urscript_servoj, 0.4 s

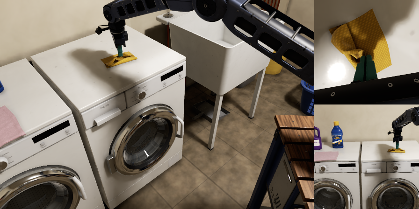R joints 30 63 -8 50 2 61 -56, 977 -635 888, 5 -13 -99, 38 -92 14, 2. Camera 661 478 1532, 10 -75 -65, -99 -10 -4
servoj([0.5151, 1.0948, -0.1311, 0.8732, 0.0430, 1.0614, -0.9764])
rq_move(250)

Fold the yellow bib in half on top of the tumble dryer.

servoj([0.5246, 1.1083, -0.1286, 0.8464, 0.0442, 1.0753, -0.9838])
rq_move(255)
